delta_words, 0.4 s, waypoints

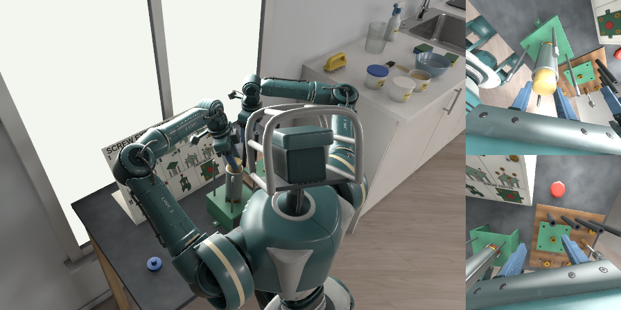R 77 886 1077, -1 100 1, 46 0 89, 70. L 26 830 871, 37 93 -3, 9 0 100, 43. Base. Camera 1090, 1 68 73, 100 -2 0

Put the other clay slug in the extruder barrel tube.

R right 0 L down 14 close 6 B500500500
